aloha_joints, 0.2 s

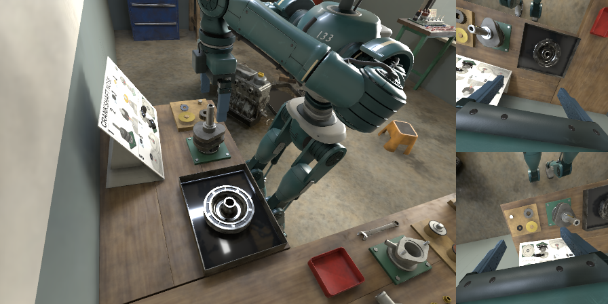R joints 90 51 -61 120 -74 115 -108, 361 -211 366, 0 0 -100, 0 100 0, 110. L joints 106 36 -83 87 -78 107 -127, 489 179 390, 0 0 -100, 0 100 0, 110. Torso joints 456. Base. Camera 654 626 699, -32 -64 -70, -93 35 11
[1.847, 0.632, -1.441, 1.511, -1.357, 1.873, -2.214, 1.00, 1.577, 0.896, -1.062, 2.086, -1.295, 2.010, -1.889, 1.00, 0.456, 0.000, 0.000, 0.000]

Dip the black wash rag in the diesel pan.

[1.848, 0.638, -1.440, 1.518, -1.356, 1.872, -2.212, 1.00, 1.580, 0.894, -1.062, 2.089, -1.293, 2.012, -1.882, 1.00, 0.456, 0.006, -0.006, -0.008]
